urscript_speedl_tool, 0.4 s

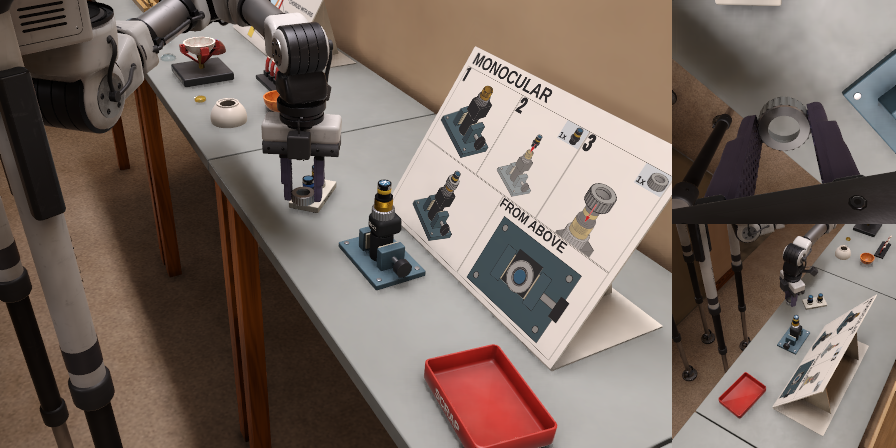R -47 527 909, 0 100 0, 100 0 -9, 35. Base. Camera 613, 0 54 84, 100 -1 0

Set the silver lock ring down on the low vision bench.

speedl(in_tool([0.005, -0.007, 0.129, 0.00, 0.00, 0.00]), a=5)
rq_move(253)
set_base([0.000, 0.000, 0.000])
